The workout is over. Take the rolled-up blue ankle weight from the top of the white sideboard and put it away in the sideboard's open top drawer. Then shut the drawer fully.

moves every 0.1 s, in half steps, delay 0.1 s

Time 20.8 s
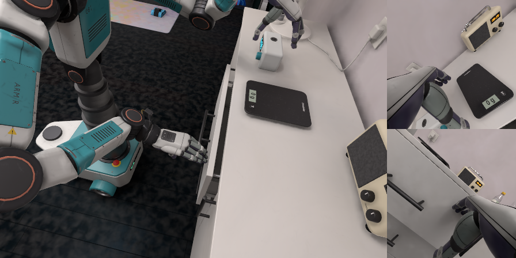C552 R513656340546588490587453488093t515490622i521603619m504606623r485609618l472601599e431589284 L568579397500600500402500521093t515510622i521397619m504395623r487394619l472399598e519590453

R535496493m500499500r501507496
R535496493r501506496
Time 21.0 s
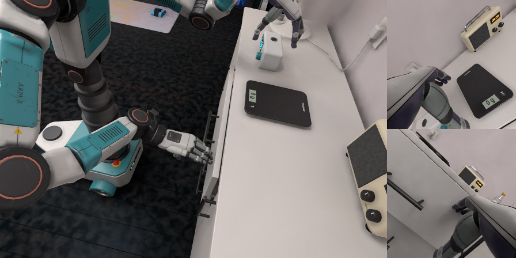C552 R517655339546588489587453487093t515490622i521603619m504606623r487608618l472601599e434590285 L568579397500600500402500521093t515510622i521397619m504395623r487394619l472399598e519590453

R533498494r501506497
R530500495
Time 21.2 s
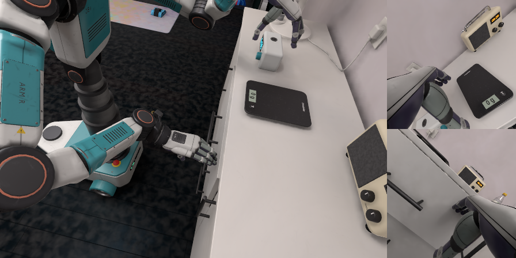C552 R521655338546588489587452487093t515490622i521603619m504605623r487607618l472601599e435590285 L568579397500600500402500521093t515510622i521397619m504395623r487394619l472399598e519590453

R518500498r501508497
Rr501502500
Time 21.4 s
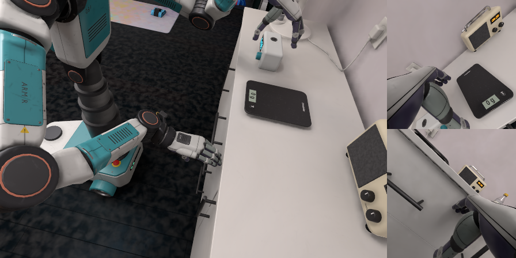C552 R524655338547588489587452487093t515490622i521603619m504605623r487609617l472601599e436590285 L568579397500600500402500521093t515510622i521397619m504395623r487394619l472399598e519590453

R506500499r501501500
Rr500501500
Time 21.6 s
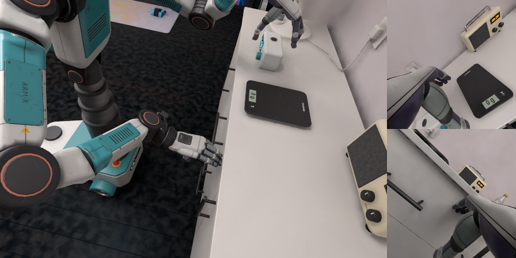C552 R524655338547588488587452487093t515490622i521603619m504605623r488608618l472601599e436591285 L568579397500600500402500521093t515510622i521397619m504395623r487394619l472399598e519590453

Rr500501500
R508502500
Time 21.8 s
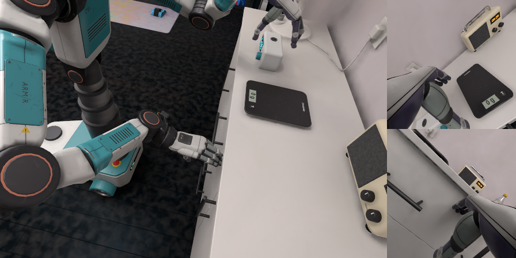C552 R524655338547587488587452487093t515490622i521603619m504605623r488607619l472601599e436591285 L568579397500600500402500521093t515510622i521397619m504395623r487394619l472399598e519590453

R512502499
R512502497
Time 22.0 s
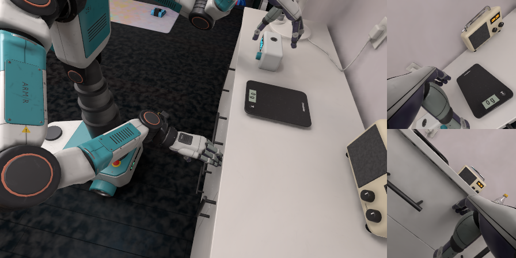C552 R525655338547587488586451487093t515490622i521603619m504603623r488604620l472601599e437591286 L568579397500600500402500521093t515510622i521397619m504395623r487394619l472399598e519590453

Rm500503500r500506497
Rm500504500r500508497
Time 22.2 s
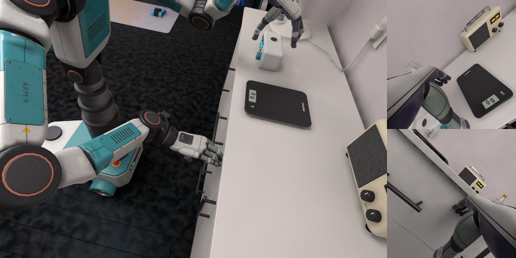C552 R525655338548587488586451487093t515490622i521603619m504602623r488602621l472601599e437591286 L568579397500600500402500521093t515510622i521397619m504395623r487394619l472399598e519590453

Rm500505499
R506504499m500506499r500509496
R488500503m500507499r500510496
R467494506m500507499r500510495
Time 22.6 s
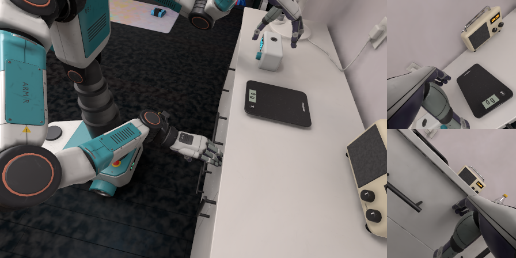C552 R524655338547587488586451487093t515490622i521603619m504603623r488604620l472601599e436591285 L568579397500600500402500521093t515510622i521397619m504395623r487394619l472399598e519590453

R437490513m500502500r500504497 L498498500
R418488518m500498500r500496501
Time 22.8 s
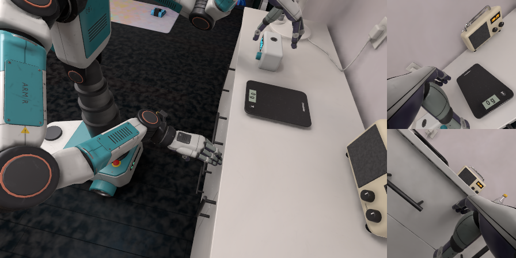C552 R520654339547587488587452488093t515490622i521603619m504608623r488612617l472601599e433590284 L569579397500600500402500521093t515510622i521397619m504395623r487394619l472399598e519590453

R428490516m500497500r500494503
R447494511
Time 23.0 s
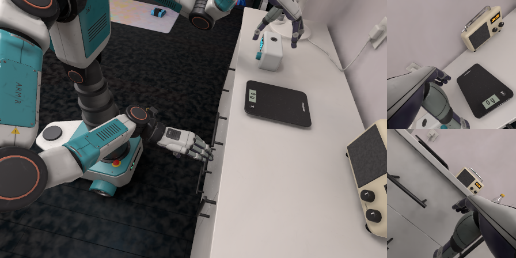C552 R513653340547588489587452488093t515490622i521603619m504608623r488611617l472601599e430589284 L568579397500600500402500521093t515510622i521397619m504395623r487394619l472399598e519590453

R472496505
R490498502
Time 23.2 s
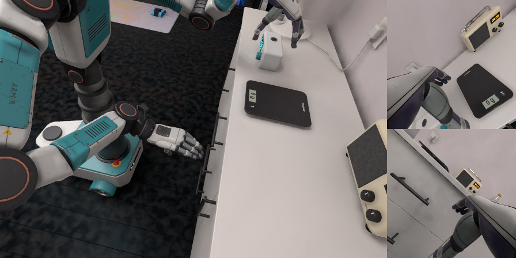C552 R507652342547588489587452488093t515490622i521603619m504606623r488607619l472601599e427589283 L568579397500600500402500521093t515510622i521397619m504395623r487394619l472399598e519590453

R498500500r500499500
hold
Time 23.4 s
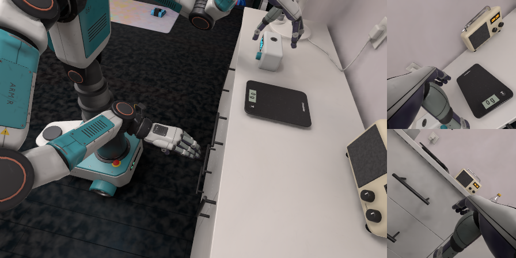C552 R505652342547588489587452488093t515490622i521603619m504605623r488606619l472601599e427589283 L568579397500600500402500521093t515510622i521397619m504395623r487394619l472399598e519590453

hold
hold
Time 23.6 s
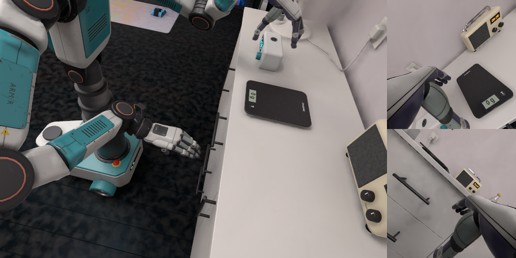C552 R505652342546588489587452488093t515490622i521603619m504605623r488605619l472601599e427589283 L568579397500600500402500521093t515510622i521397619m504395623r487394619l472399598e519590453

R500500500
R500502498
R500502500
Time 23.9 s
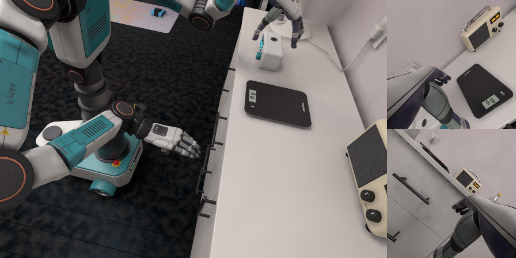C552 R505652342546588489587452488093t515490622i521603619m504605623r488605619l472601599e427589283 L568579397500600500402500521093t515510622i521397619m504395623r487394619l472399598e519590453

R500500500
hold
